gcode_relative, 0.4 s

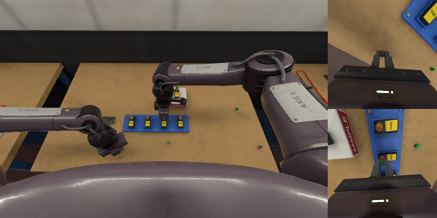R 450 1 75, 0 0 -100, -100 0 0, 13. L 274 215 51, 1 -1 -100, 51 -86 1, 13. Base. Head 0 60. Camera 122 2 701, 50 0 -86, 0 -100 0

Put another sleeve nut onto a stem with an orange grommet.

T1 G91 G1 X-0.5 Y-0.2 Z5.7 A0.0 B0.0 C0.0 S0.4
T2 G91 G1 X50.8 Y-9.6 Z58.1 A0.1 B0.3 C44.5 S0.3
